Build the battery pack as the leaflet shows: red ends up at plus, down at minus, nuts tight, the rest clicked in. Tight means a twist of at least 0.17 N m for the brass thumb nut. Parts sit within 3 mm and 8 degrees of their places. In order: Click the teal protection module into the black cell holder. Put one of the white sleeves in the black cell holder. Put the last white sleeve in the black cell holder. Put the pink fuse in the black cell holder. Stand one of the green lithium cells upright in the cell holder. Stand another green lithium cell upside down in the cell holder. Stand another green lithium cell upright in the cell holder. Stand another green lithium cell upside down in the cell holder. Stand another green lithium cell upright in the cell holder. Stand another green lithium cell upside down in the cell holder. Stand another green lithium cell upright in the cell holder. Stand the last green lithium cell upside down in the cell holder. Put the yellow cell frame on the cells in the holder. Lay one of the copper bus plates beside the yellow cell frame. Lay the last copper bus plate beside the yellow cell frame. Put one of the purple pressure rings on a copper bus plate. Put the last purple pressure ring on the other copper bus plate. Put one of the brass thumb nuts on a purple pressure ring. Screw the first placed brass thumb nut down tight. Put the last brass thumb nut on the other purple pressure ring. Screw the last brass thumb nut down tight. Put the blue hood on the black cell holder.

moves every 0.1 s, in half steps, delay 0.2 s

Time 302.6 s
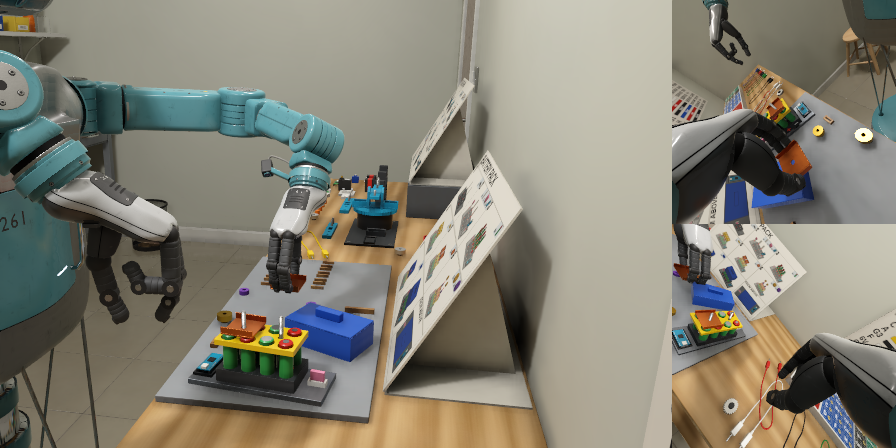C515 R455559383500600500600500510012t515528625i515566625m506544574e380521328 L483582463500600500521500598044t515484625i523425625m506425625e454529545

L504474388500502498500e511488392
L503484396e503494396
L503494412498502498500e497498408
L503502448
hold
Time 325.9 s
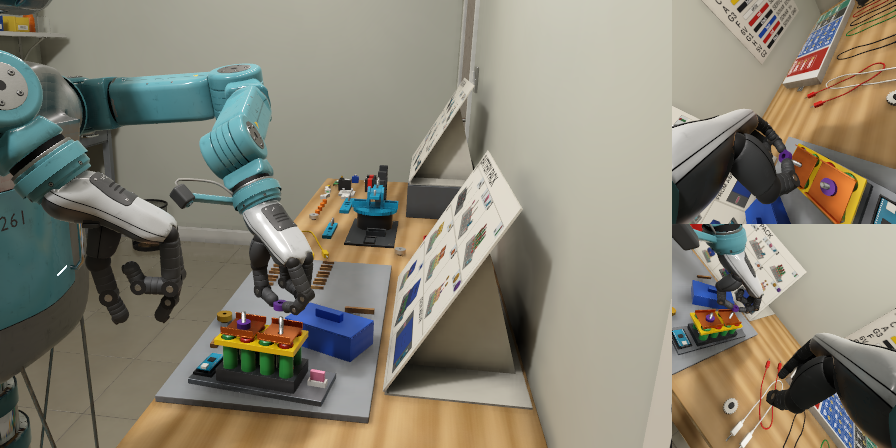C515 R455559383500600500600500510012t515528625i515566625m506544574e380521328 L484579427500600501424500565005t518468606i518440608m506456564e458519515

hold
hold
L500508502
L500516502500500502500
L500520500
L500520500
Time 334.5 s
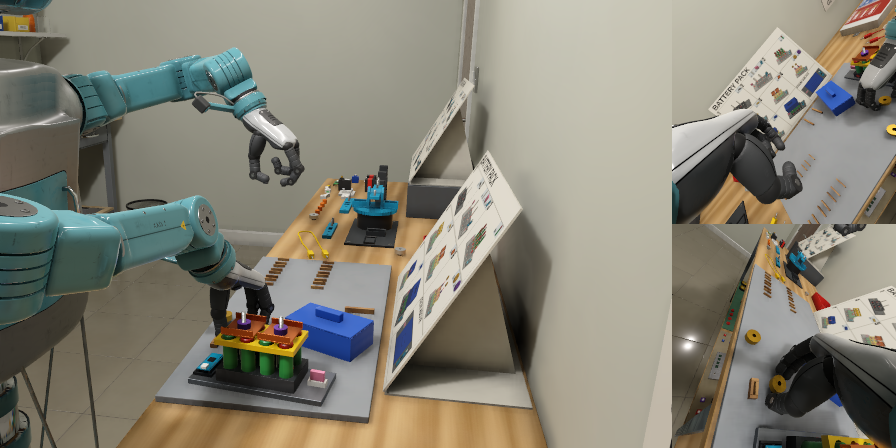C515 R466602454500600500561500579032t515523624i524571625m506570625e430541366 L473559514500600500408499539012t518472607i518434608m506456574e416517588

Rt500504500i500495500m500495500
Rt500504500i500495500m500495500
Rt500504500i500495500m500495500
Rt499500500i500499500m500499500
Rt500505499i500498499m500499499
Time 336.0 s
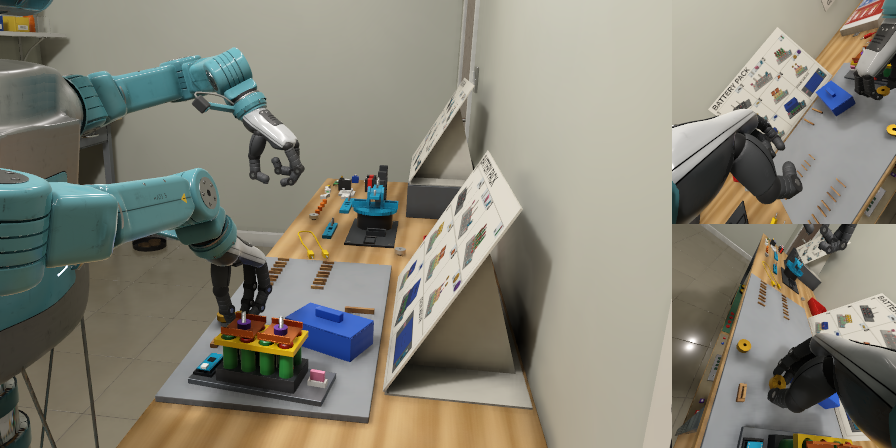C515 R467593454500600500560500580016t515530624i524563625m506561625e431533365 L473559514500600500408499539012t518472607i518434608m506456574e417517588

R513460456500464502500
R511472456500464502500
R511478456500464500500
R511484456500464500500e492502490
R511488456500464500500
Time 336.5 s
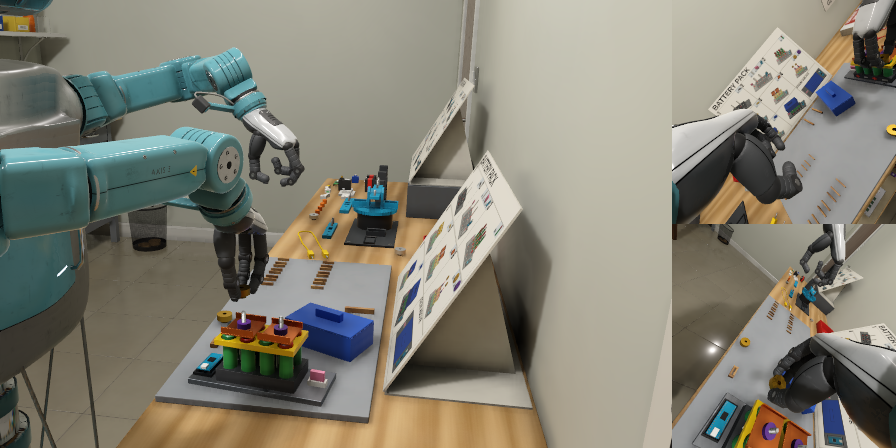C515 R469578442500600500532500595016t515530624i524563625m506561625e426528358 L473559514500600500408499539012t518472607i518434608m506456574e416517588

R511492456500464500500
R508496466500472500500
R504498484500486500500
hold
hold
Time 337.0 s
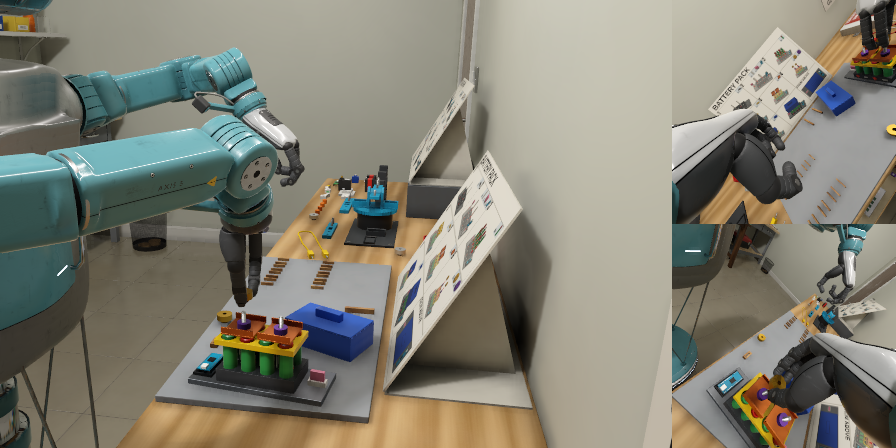C515 R472575431500600501502499600016t515530624i524563625m506561625e425529356 L473559514500600500408499539012t518472607i518434608m506456574e416517588

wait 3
R500500500
hold
hold
R500510498502500500500
R500518498
R500522498502498500500
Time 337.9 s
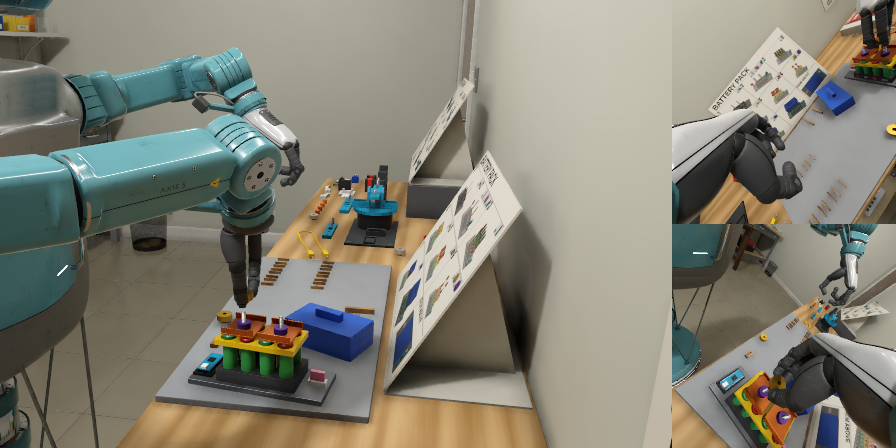C515 R472575431500600500500500600016t515530624i524563625m506561625e425529356 L473559514500600500408499539012t518472607i518434608m506456574e416517588

R500520498
R500514500
hold
hold
hold
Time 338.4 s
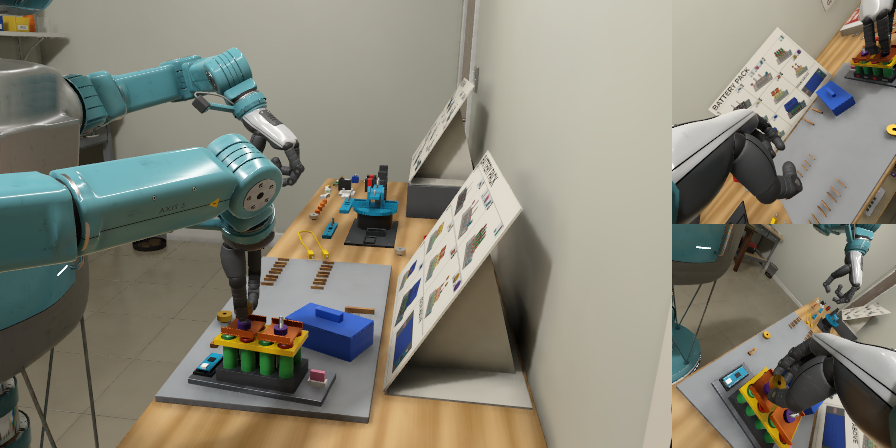C515 R472579430500600502500498600016t515530624i524563625m506561625e425532356 L473559514500600500408499539012t518472607i518434608m506456574e416517588

hold
R500506500
R500512500500506500500
R500510500500538500500
R500504500500574500500e472474466
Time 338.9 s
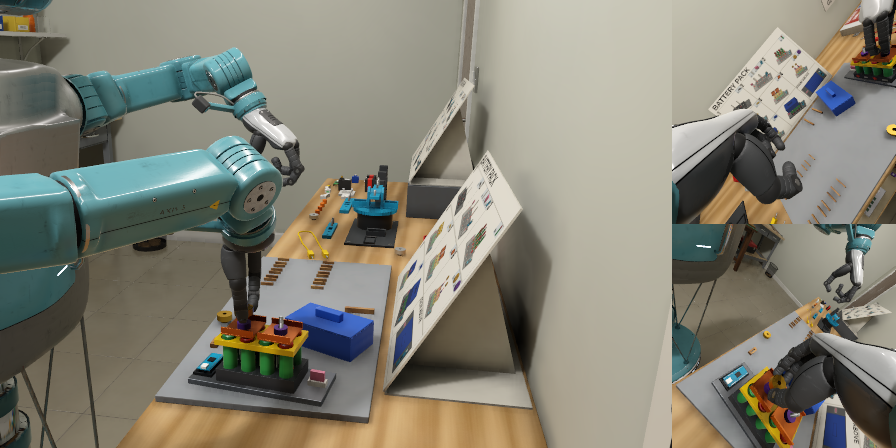C515 R472580430500600501500499600016t515530624i524562625m506561625e425533356 L473559514500600500408499539012t518472607i518434608m506456574e416517588

R500504498500588500500
R500504498502588500500
R498506500502586500500
R498506500500588500500
R500504500500590500500
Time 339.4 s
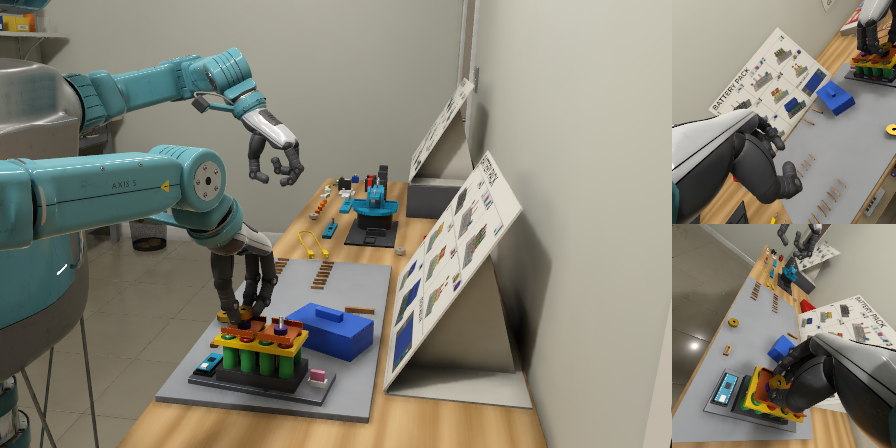C515 R472581430500600501560499580016t515530624i524562625m506561624e419527349 L473559514500600500408499539012t518472607i518434608m506456574e416517588

R500504500500598500500
R500504500500604500500
R500504500500610498500t503513496m500496499
R500504500500610498500
R500504502500610500500e555498597
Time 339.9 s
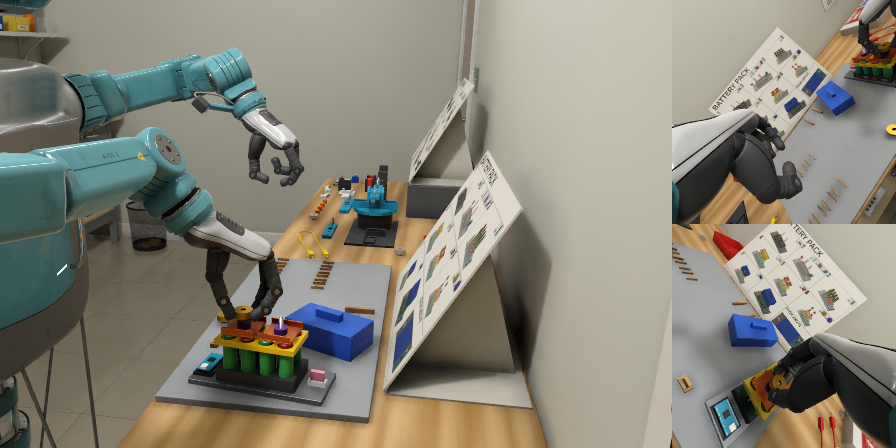C515 R471581430501600501600499507016t514530624i524562625m506561625e425528355 L473559514500600501408499539012t518472607i518434608m506456574e416517588

R500506502498610500500e549460601
R500504502498610500500e539436605
R500504502498610500500t503512497e527432602
R500504500498580500500t501505499i499497499m500498499e515450576
R500506500498538500500t500499500i500501500m500500499e505470540
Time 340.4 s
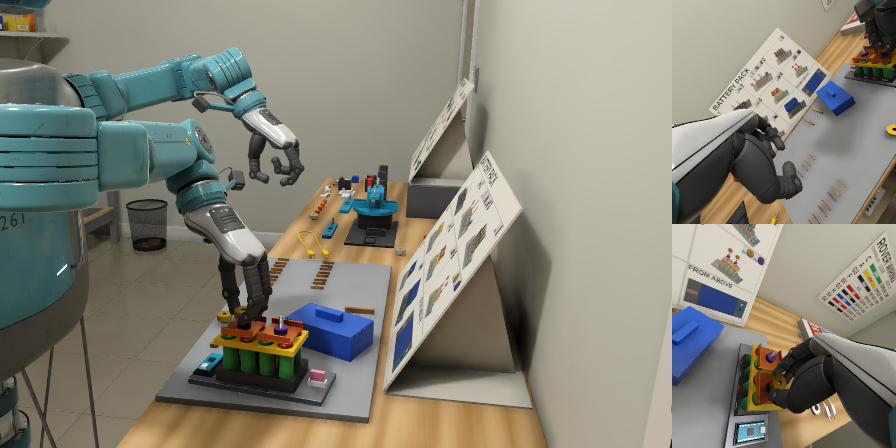C515 R471581431502600500561499421016t514531624i524562625m506562625e437523379 L473559514500600501408499539012t518472607i518434608m506456574e417517588

R500504500t500499500m500501500
Rt501498500i500502500m500502500
Rt501498500i500502500m500503501
Rt501496500i500504500m500504500
Rt500497500
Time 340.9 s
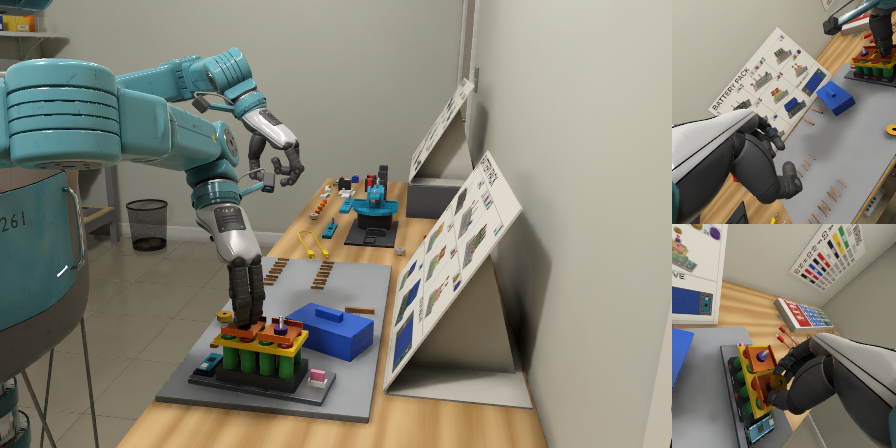C515 R471581431502600499538498408021t514528624i524564625m506563625e439515389 L473559514500600500408499539012t518472607i518434608m506456574e417517588

Ri500503500m500503500
hold
Rt501500500
Rm500501500
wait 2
R500498500500454500500
R502496500500408502500e481474440
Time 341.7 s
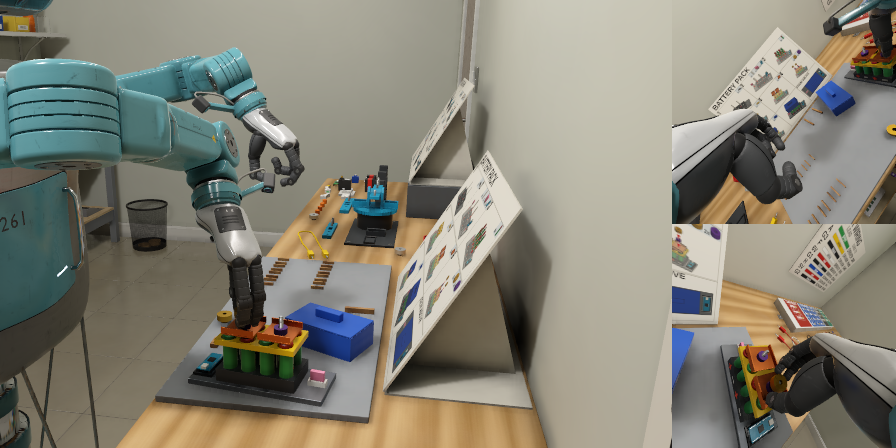C515 R471581431502600499538498408028t515525624i524568625m506568625e439515389 L473559514500600500408499539012t518472607i518434608m506456574e417517588

R500496498500388502500
R498496498500386500500e461476405
R500498498502384500500
R500496500502384502500e447492405
R500498498500388502500
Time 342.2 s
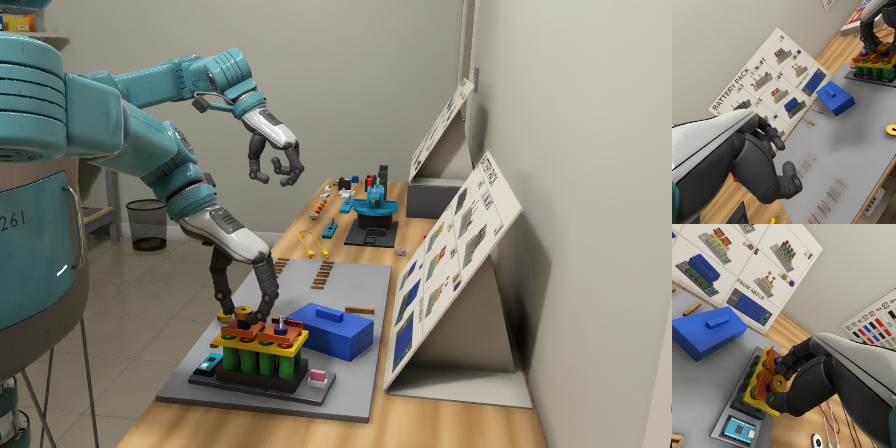C515 R471581431502600500594498466028t515525624i524568625m506569625e433510374 L473559514500600500408499539012t518472607i518434608m506456574e416517588

R500498500500392502500e453498433
R502500500502406500500e467486462
R502500500502422500500
R502500498502432500500
R504498498500436500500
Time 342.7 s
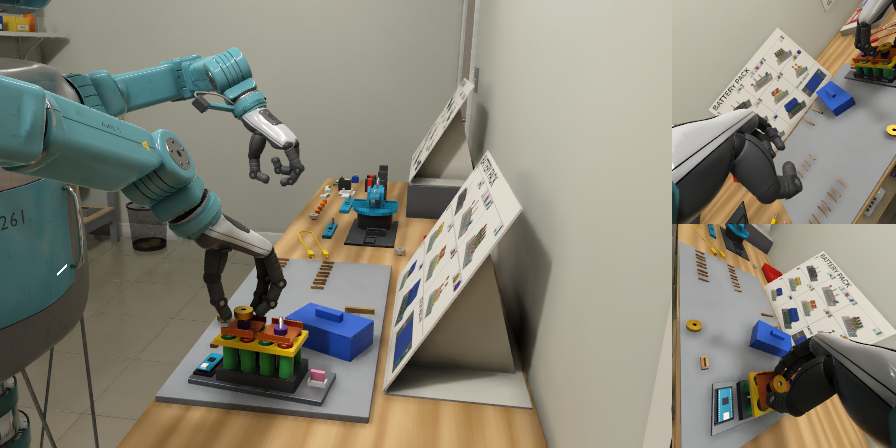C515 R471580431500600500583500556028t515525624i524568625m506569625e422508355 L473559514500600500408500539012t518472607i518434608m506456574e416517588

R504498498500436500500e504544490
R502500502500434500500e508578486
R500502500500432500500t500502500i500497500m500498500e514590496
R500502500500416500500t500505500i500495500m500496500e524588518
R500502500500402500500i500495500m500496500
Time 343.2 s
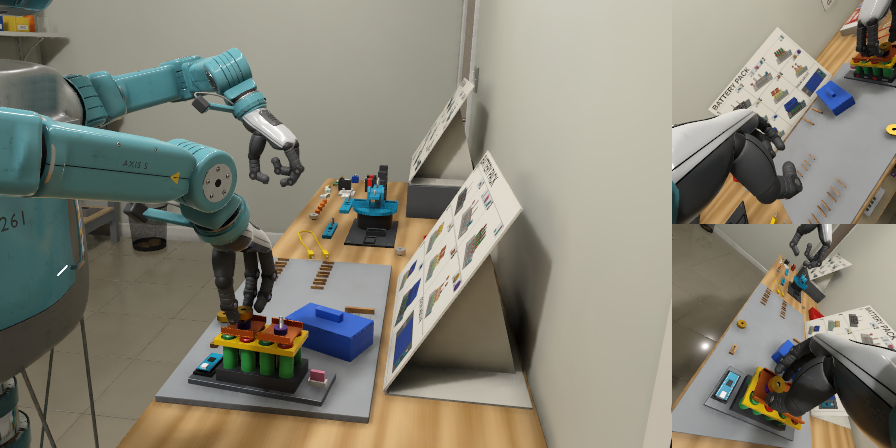C515 R472580431500600500538500592028t515525624i524568625m506569625e421515352 L473559514499600500408499539012t518472607i518434608m506456574e417517588

R498502502500428500500t500504500i500495500m500496500
R500500502500472500500t500501500i500494500m500496500
R500500500498530500500t499499500i500494500m500496500
R502502498498576500500i499499500m500495500
R500502498498592498500t500506499i499498499m500499500e467458460
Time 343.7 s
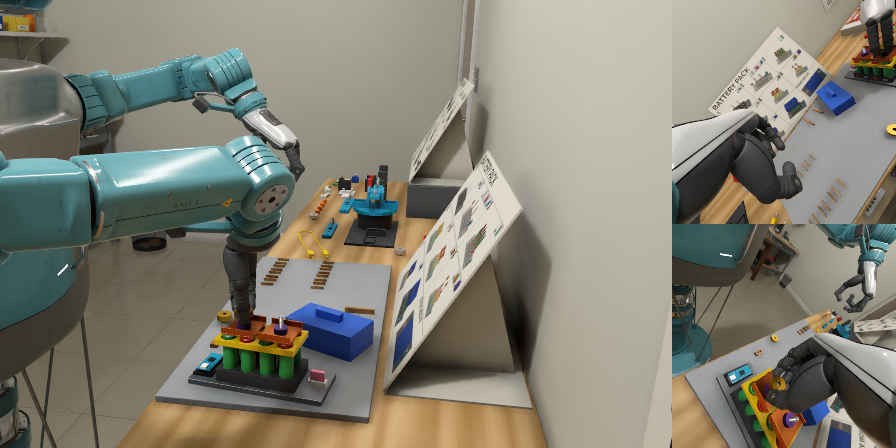C515 R472580431500600500488500599019t516528625i524561626m506563625e427529358 L473559514500600500408499539012t518472607i518434608m506456574e416517588

R500502498500588498500t501511498i498495498m500497498
R500502498500582500500t501514496i499492497m500495497
R500502498500580500500
R500500500500580500500
R500500500502582500500t502511497i498493498
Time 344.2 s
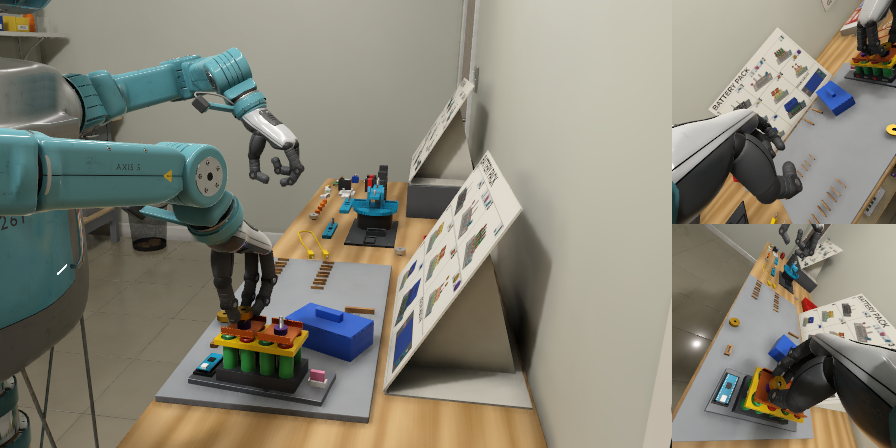C515 R471580431499600499560501580016t514530624i525560626m506562625e421520351 L473559514500600500408499539012t518472607i518434608m506456574e416517588

R500500500502594498500
R502500500500608498500
R502500500500614500500
R500500500500616500500e555504587
R500500500500616500500
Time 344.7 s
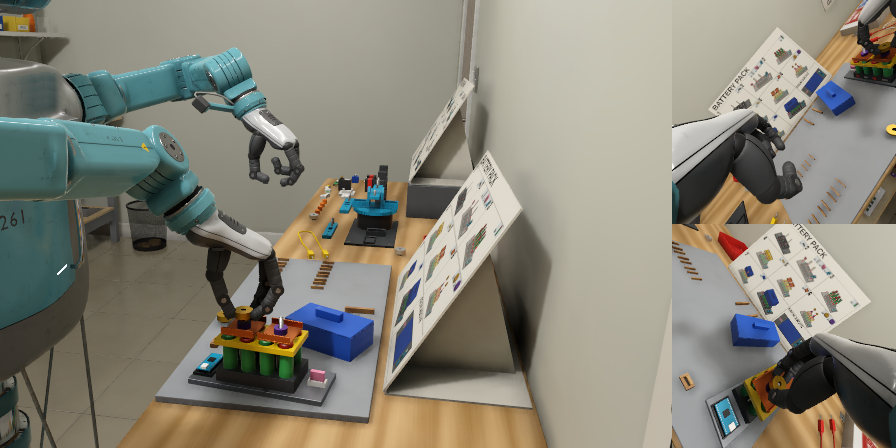C515 R472580431500600500600500509016t514530624i525560626m506562625e425519357 L473559514500600500408499539012t518472607i518434608m506456574e416517588

R500500500498614500500e545496601
R500502500498614500500e535474602
R500500500498608500500t502509498i499495499m500496499e523458596
R500500500498572500500t501503499i500498499m500499499e511470564
R500500500500524500500t500499500i500501500m500501500
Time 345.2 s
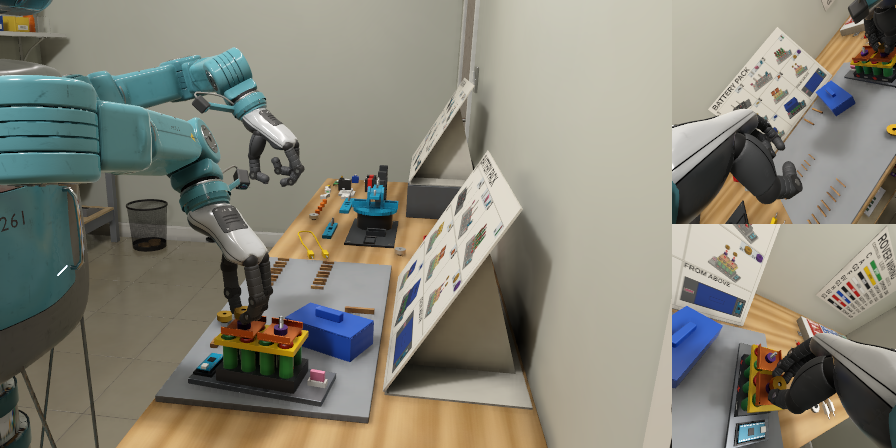C515 R472581431500600500559500419016t514530624i524560626m506562625e437518380 L473559514500600501408499539012t518472607i518434608m506456574e417517588

R500500500500464500500t500499500i500502500m500501500
R500498500500414500500t500498500i500502500m500502500
R500498500500390500500t500498500i500503500m500502500e471476418
R500498500500384502500t500496500i500504500m500504500
R498498500500384502500m500503500e455486405
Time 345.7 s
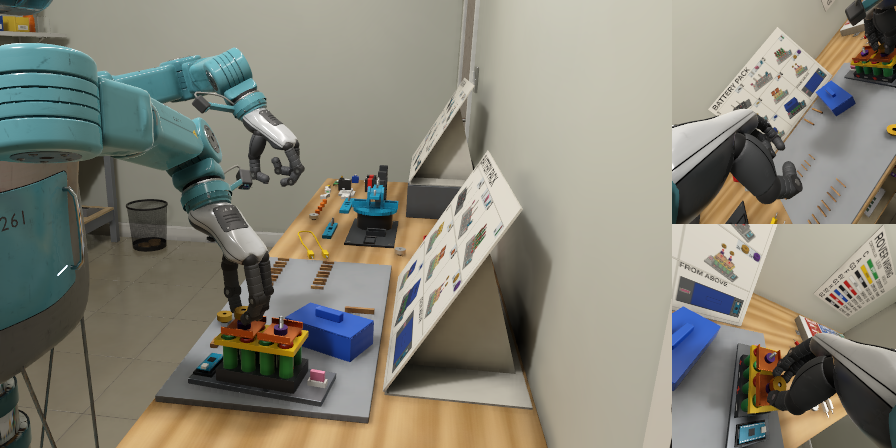C515 R472580431500600500572500431021t514527624i525562626m507564625e437512383 L473559514500600500408499539012t518472607i518434608m506456574e416517588

R498498500502384500500t500499500i500504500
R498498500502386500500t501501500i499503500m500501500e447502413
R500500500502390500500
R502500500502404500500e467484462
R502500500502420500500
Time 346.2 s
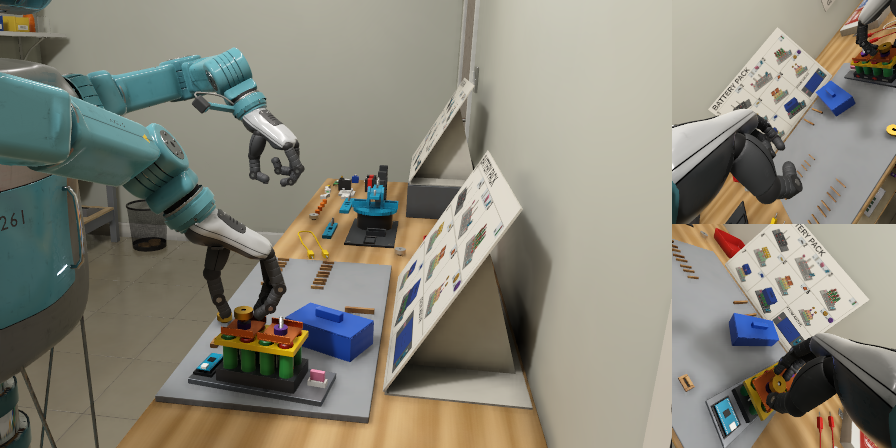C515 R471580431499600499597501526028t515525624i524568626m507568625e426510360 L473559514500600500408499539012t518472607i518434608m506456574e416517588

R502498500502430500500
R502500498502434500500
R504498500502434498500e504546490
R502500500500434500500e508576488
R500502500500430500500t500503500i500496500m500498500e514590498
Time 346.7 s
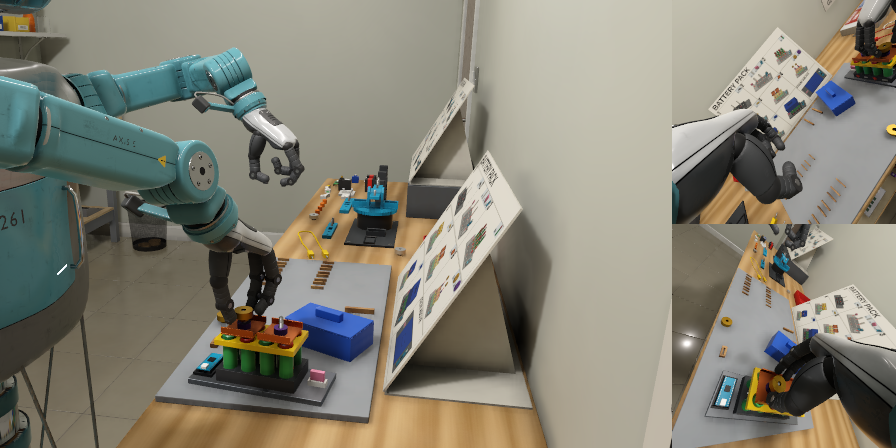C515 R472580431500600500558500582027t515525624i524568626m507568625e421508354 L473559514500600500408499539012t518472607i518434608m506456574e416517588

R500502500500414500500t500505500i500494500m500495500e526588520
R498502500500402500500i500494500
R498502500502432500500t500504500i500494499m500495500
R500502502500478500500t500499500i500498499m500495500
R500502500498536500500m500498500
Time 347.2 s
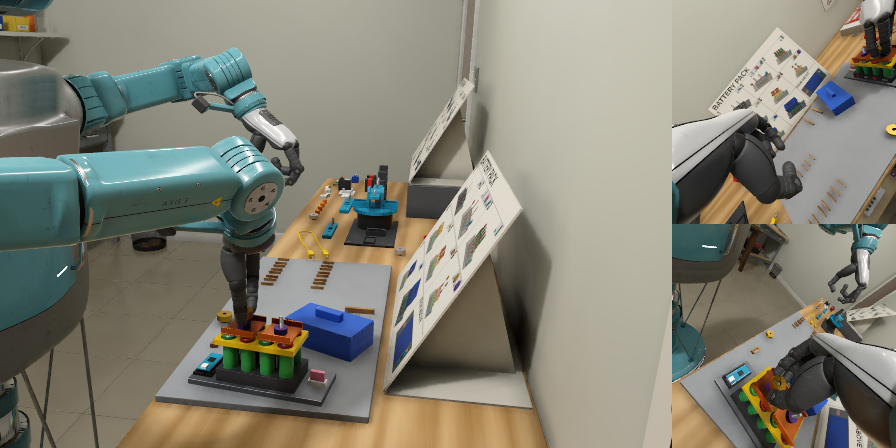C515 R471580430500600500490500599020t515528624i524563626m507564625e426528356 L473559514500600500408499539012t518472607i518434608m506456574e417517588

R502502500498578500500t500506498i499497499m500499499
R502502498500592498500t501512497i499495499m500498498e465458458
R500500498500586498500t501514496i499493498m499494497
R500500500500580500500t501513497i499493498
R500500500500582500500e494480496
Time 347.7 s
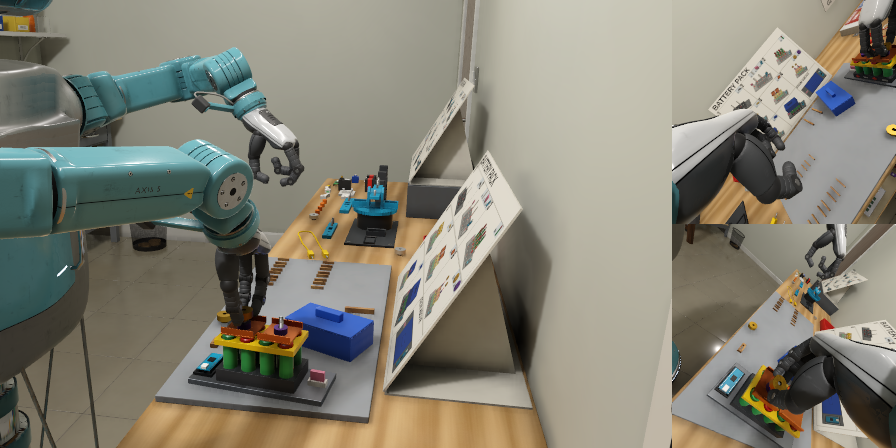C515 R472581430500600499536501593017t515530624i524561625m507563625e422525352 L473559514500600500408499539012t518472607i518434608m506456574e416517588

R500500500500584500500
R500500500502588500500
R500500500502598498500t502511497i498493498
R502500500500610498500
R502500500500616500500e553498575
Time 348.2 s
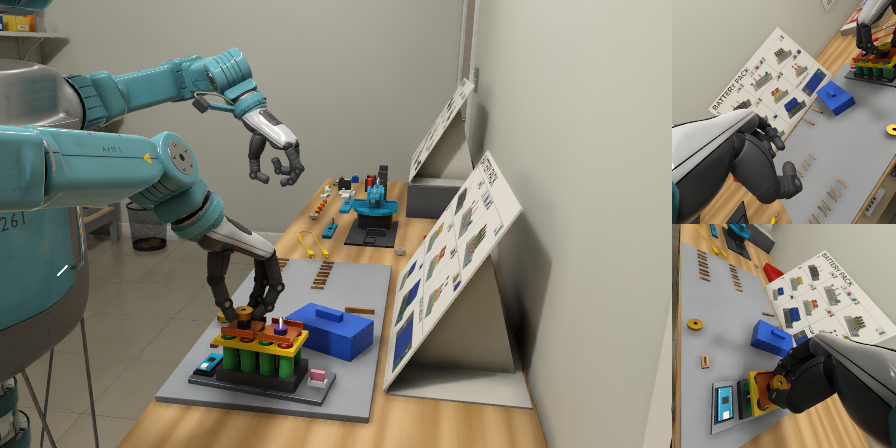C515 R471581431499600500590501543016t514530624i524561625m506562625e422520352 L473559514500600500408499539012t518472607i518434608m506456574e417517588

R502500500500616500500
R500500500498614500500
R500500500498614500500e543492601
R500500500498614500500e533460604
R500500500498602500500t501508498i499496499m500497499e521456590
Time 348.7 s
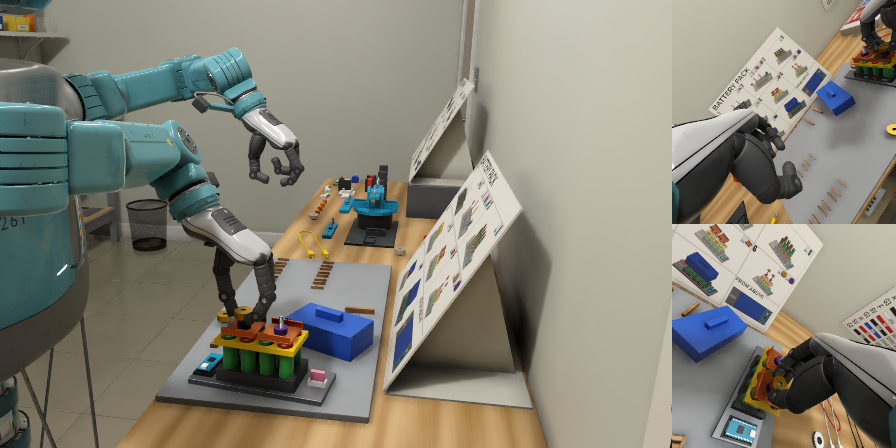C515 R472581431500600501584500446016t515530624i524561625m506562625e434522371 L473559514500600501408499539012t518472607i518434608m506456574e417517588

R500498500500564500500t500502500i500499500m500499500
R500498500500528500500t500499500i500501500m500501500
Rt501499500i500501500m500501500
Rt501498500i500502500m500502500
Rt501498500i500503500m500503500
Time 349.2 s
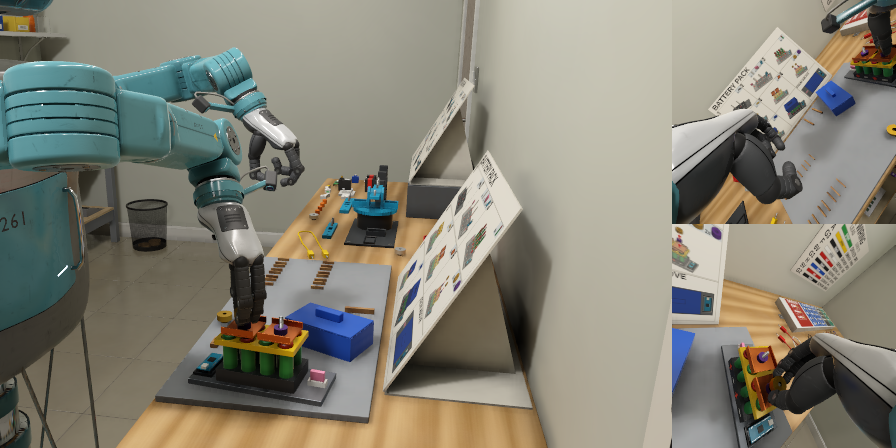C515 R472581430500600500538500408019t513528624i524562625m506563625e439516388 L473559514500600501408499539012t518472607i518434608m506456574e417517588

Rt501497500i500504500
Rt500499500i500504500m500502500
R500502500500498500500t500499500i500503500m500502500
R500500500500468500500i500502500e494486484
R500500500500424500500
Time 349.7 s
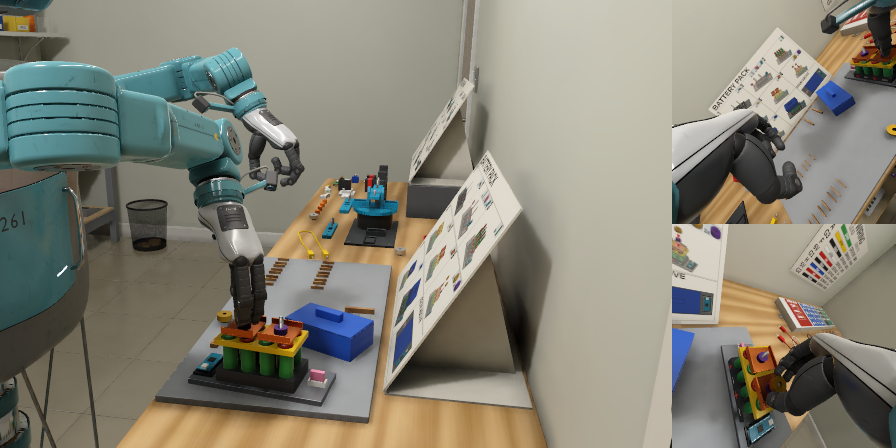C515 R472581430500600500538500408026t515525624i524567625m506567625e439516388 L473559514500600500408499539012t518472607i518434608m506456574e417517588

R500496500500394500500
R498498498500386502500e465478410
R500496500500384500500t501500500
R500498500502384500500e449496401
R500498500502386500500
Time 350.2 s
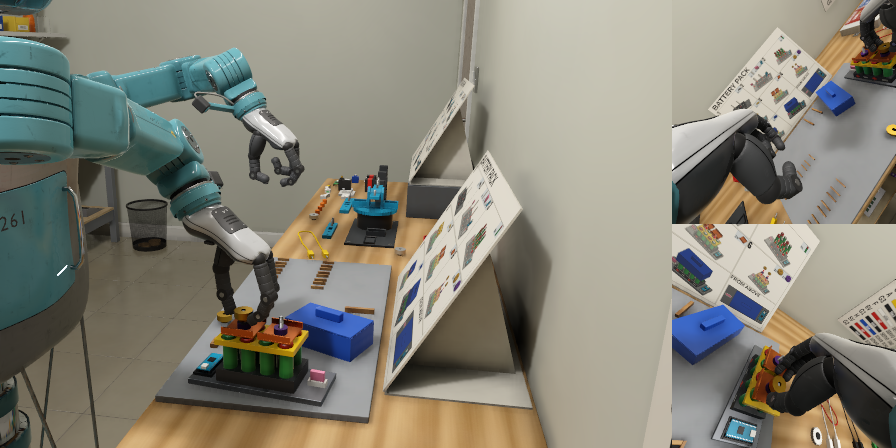C515 R472581430500600499592500460027t515525624i524568625m506568625e434511375 L473559514500600500408499539012t518472607i518434608m506456574e416517588

R500498498502390502500e451498429
R500500500502400500500e461488451
R502498500502416500500
R502500500502428500500
R502498498502434500500
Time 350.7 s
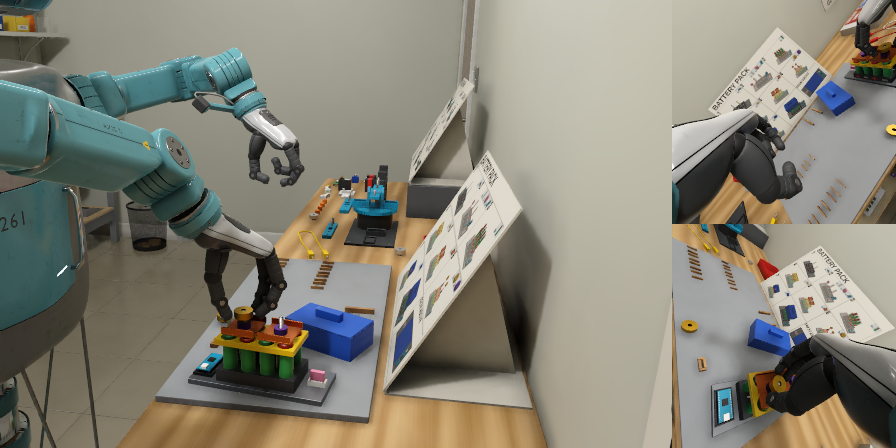C515 R471580431500600499589501546027t515525624i524568625m506568625e422510355 L473559514500600500408499539012t518472607i518434608m506456574e416517588

R502500498500434500500
R502500500500434500500e506562490
R502502502500430500500t500502500i500498500m501498500e512586496
R500504500500416500500t500505500i500495500m501495500e522594514
R500504500500400500500i500495500
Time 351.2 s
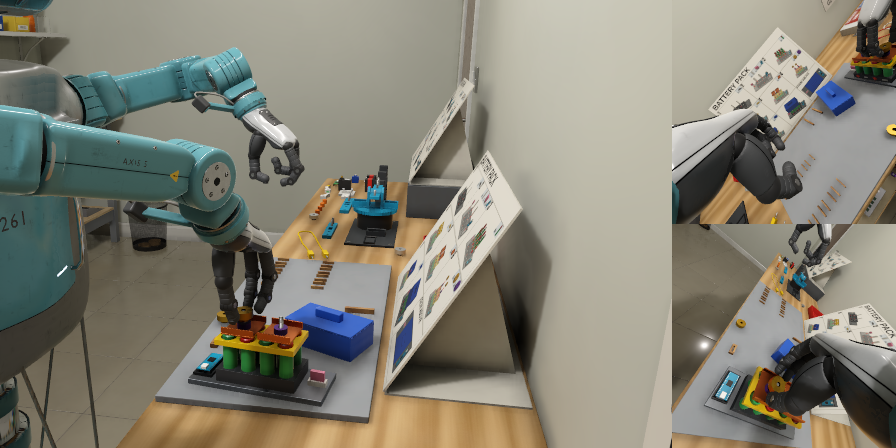C515 R472580431500600500540501592027t515525624i524568625m506568625e421515352 L473559514500600500408499539012t518472607i518434608m506456574e416517588

R500502500502424500500t500505500i500495500m500495500
Rt499499500i500494500m500495500
R500500500498526500500i500499500m500495500
R500500500498572500500t500504499i500498499m500499499
R500500498498592498500t501511498i499497499m499498499
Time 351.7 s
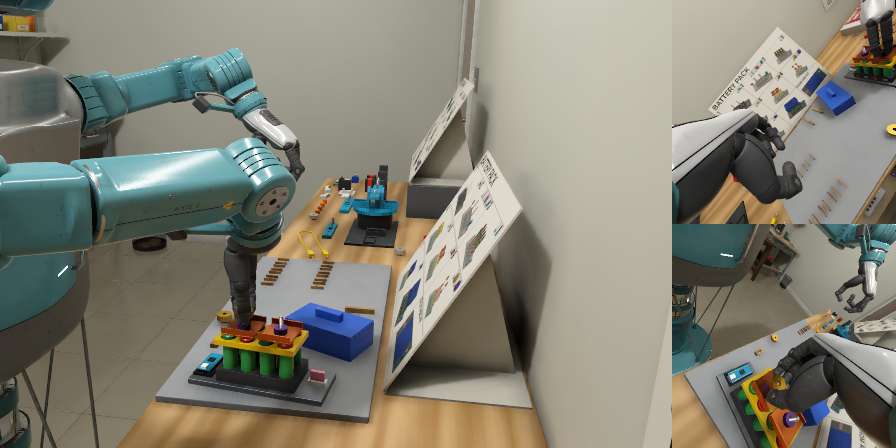C515 R472581431500600501487499599019t515527625i524562626m507561626e427530358 L473559514500600500408499539012t518472607i518434608m506456574e417517588

R500500498500590498500t502515496i499494498m499496497e470452468
R498500500502584500500t503515496i499493498m499493497e482462484
R498500500502582500500i499492497e490496490
R498500502500584500500
R498500502500588500500
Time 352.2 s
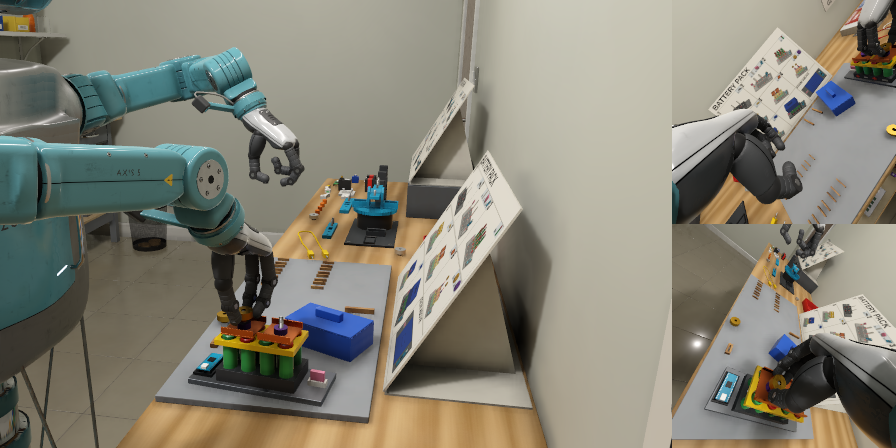C515 R472581430500600499559501581016t514530624i524562626m506561625e420521351 L473559514500600500408499539012t518472607i518434608m506456574e416517588

R500498502500598498500i498492498
R500500502500608498500
R500500502500614498500
R500500502500616500500e555506587
R500500502498614500500e553498599
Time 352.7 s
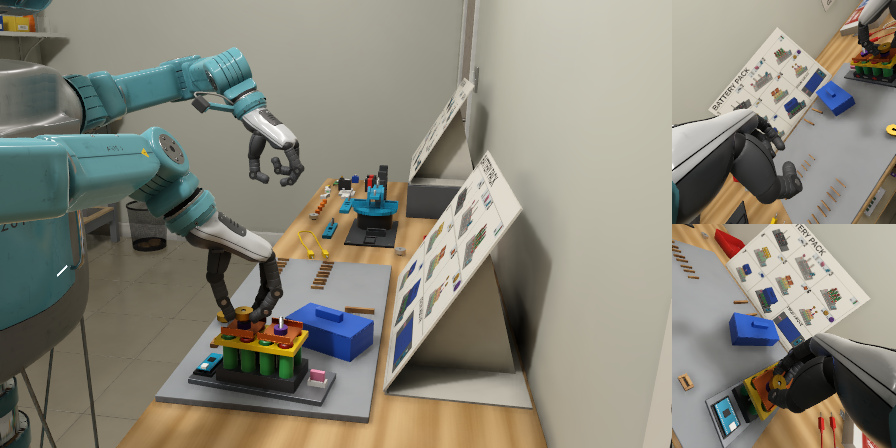C515 R472581430499600500600501507016t514530624i524562626m506561625e425524356 L473559514500600501408499539012t518472607i518434608m506456574e417517588

R500500504498614500500e545470603
R500500502498614500500e535444606
R500498502496606500500t503510497i499495498m500496498e523438600
R502498502496568500500t501503500i500499500m500499500
R502498502498520500500t500499500i500501500m500501500e502484522
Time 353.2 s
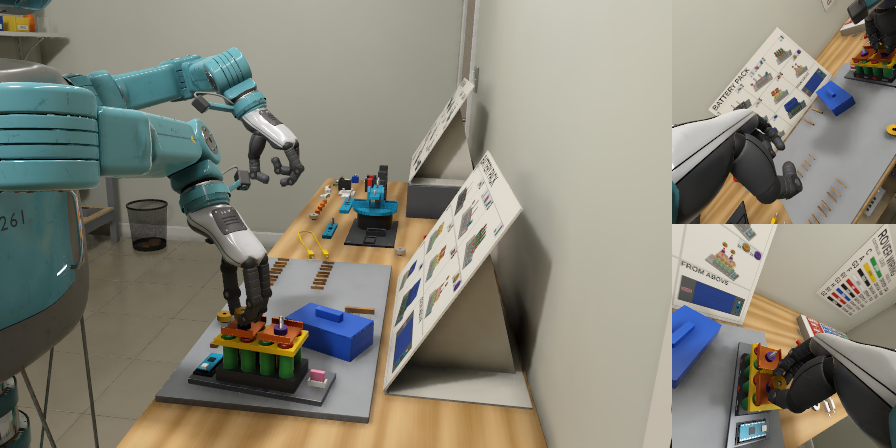C515 R471581430500600501558501418016t514530624i524562626m506561625e437519380 L473559514500600501408499539012t518472607i518434608m506456574e417517588

R502498500500458500500t501499500i500501500m500501500
R502498500500410502500t501498500i500502500m500501500
R500498500500388502500t501498500i500503500m500502500e471476420
R498498500500386500500t500496500i500505500m500506500
R498498500500386500500t501497500e455488405
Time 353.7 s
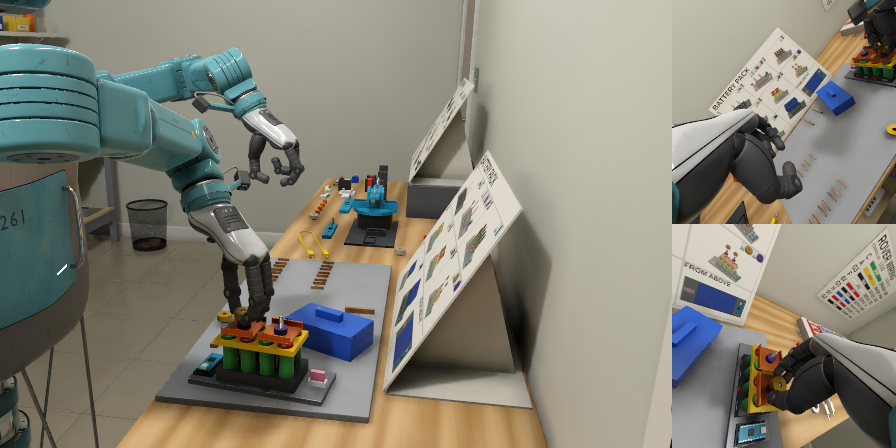C515 R472581431500600500574500433021t514527625i524564626m506563626e437512382 L473559514500600500408499539012t518472607i518434608m506456574e416517588

R498498500500386500500t501499500
R500498498500388502500t501501500m501501500e447500413
R500500498502392502500e453492435
R500500498502406500500e467482462
R502500500502422500500
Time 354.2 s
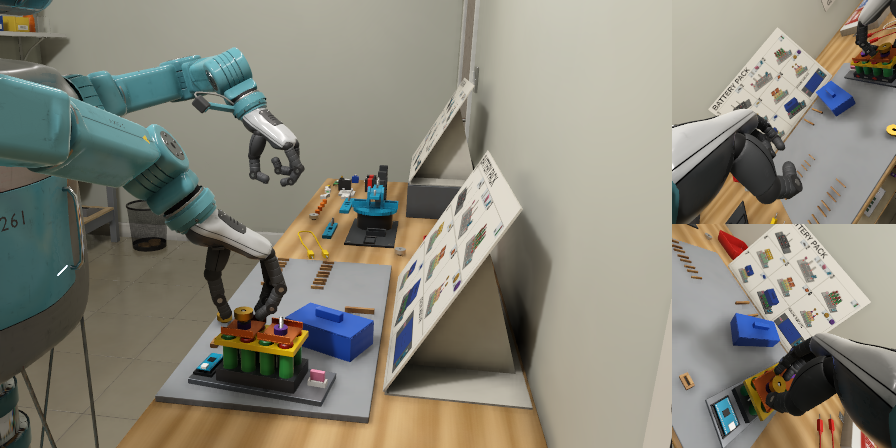C515 R471580431500600499596501528028t515525625i524568626m506569626e426510360 L473559514500600500408499539012t518472607i518434608m506456574e416517588

R502500500502432502500
R502500500502434500500
R502500500500434500500e504552488
R502500500500434500500e508578488
R500502498500430500500t500504500i500496500m500496500e514590500
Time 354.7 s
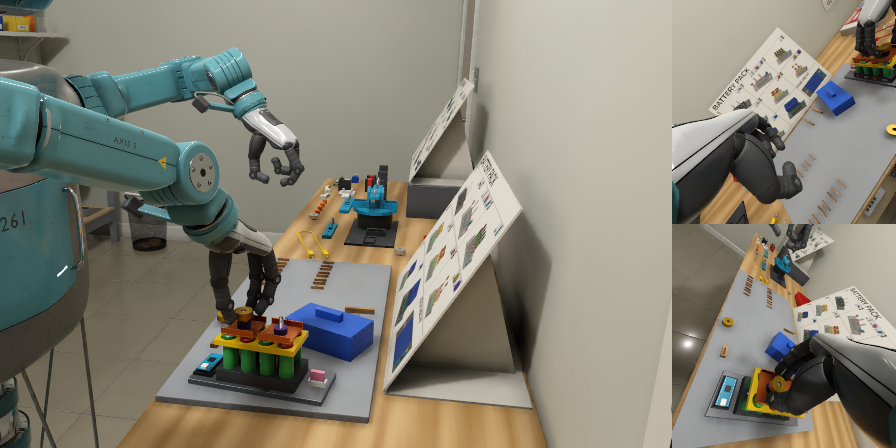C515 R471580431500600500557500582028t515525625i524568626m507569626e421508354 L473559514500600500408499539012t518472607i518434608m506456574e416517588

R500504498500412500500t500506500i500494500m500494500e526586522
R500504500500404500500t500506500i500494500m500494500
R500502502502436500500t500505500i500493500m500494500
R500500502500484500500t500503499i500497499m500498499
R500502500498540498500t500509497i499496498m500498498
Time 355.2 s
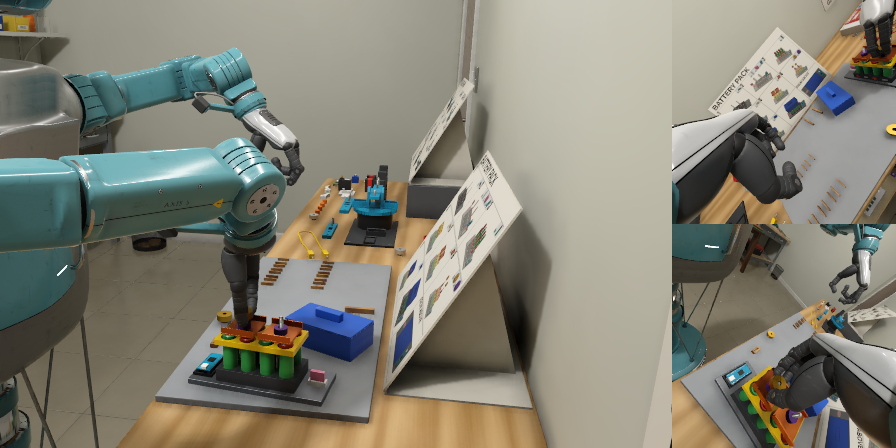C515 R472581431500600500489500599019t516529625i524563626m507563626e426528357 L473559514500600500408499539012t518472607i518434608m506456574e416517588

R500502498498580498500t500514495i499495497m499496497
R500500498500592500500t501514496i499494498e467456460
R500500500502586500500m500494498
R500500502502580500500i498493498
R500500502500580500500e496482498
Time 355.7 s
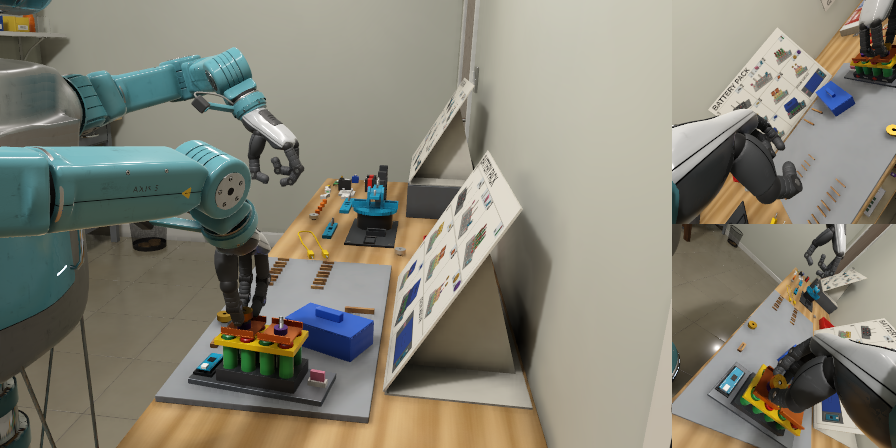C515 R472581430500600499537501593016t515531624i525563625m506562625e422524352 L473559514500600500408499539012t518472607i518434608m506456574e416517588

R500500502500580500500t502513496
R500500502500586500500
R500500500500598500500
R502500500500610500500
R502500500500616498500e553500575
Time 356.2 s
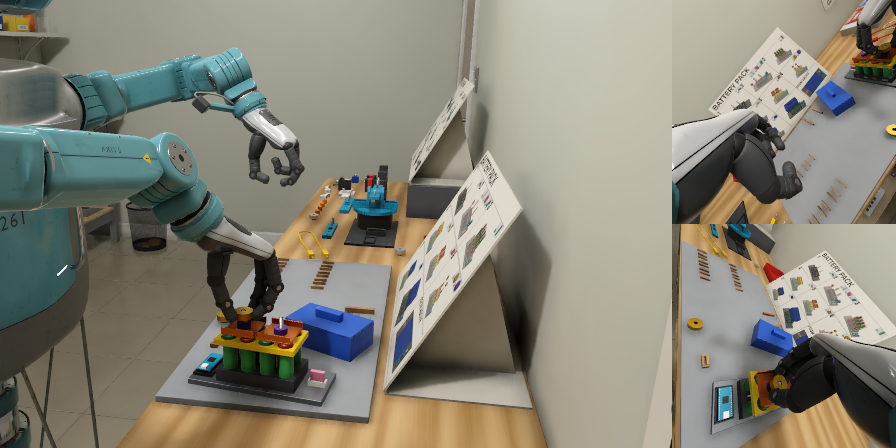C515 R471581430499600499590501543016t514531624i524563625m507562625e422519352 L473559514500600500408499539012t518472607i518434608m506456574e416517588

R502500500500616498500
R502500500498616500500t504513496m499495498
R500500500498616502500e543490601
R500500500498614502500e533468602
R500498500498602500500t502509498i499496499m500497499e521458590
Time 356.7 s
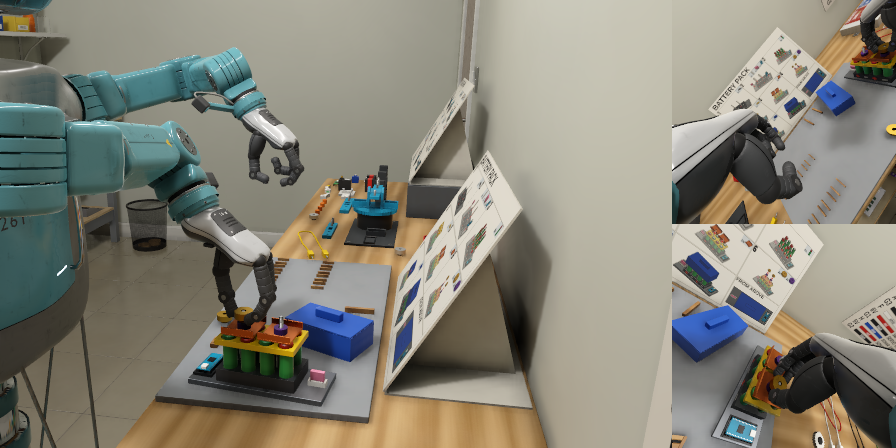C515 R471581431500600501584501446016t514531624i524562625m506562625e434522371 L473559514500600501408499539012t518472607i518434608m506456574e417517588

R500498500498566500500t500502500i500499500m500499500
R500498500498528500500t499499500i500501500m500501500
R500500500t500499500i500501500m500501500
R500500500500502502500t501498500i500502500m500502500
Rt501498500i500503500m500503500
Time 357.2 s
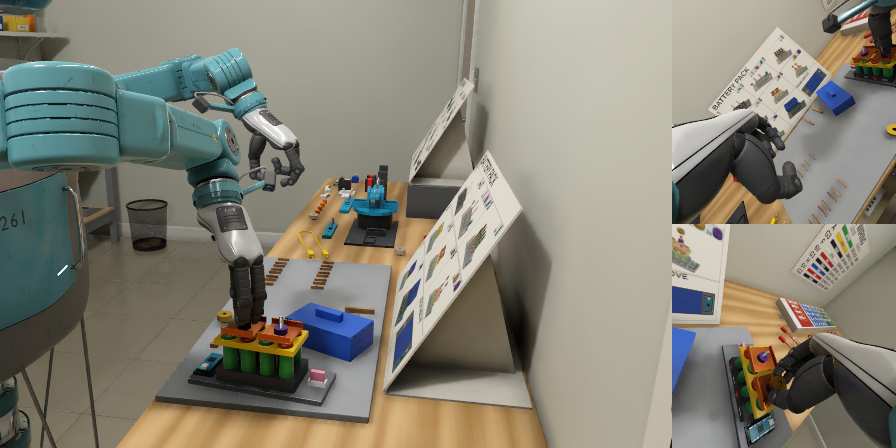C515 R472581430501600500539500408019t513529624i524563625m506563625e439516388 L473559514500600501408499539012t518472607i518434608m506456574e417517588

Rt501497500i500503500m500504500
Rt500498500i500503500
Rt501499500
R500500500500468500500m501501500e494486482
R500500500500422500500i500501500
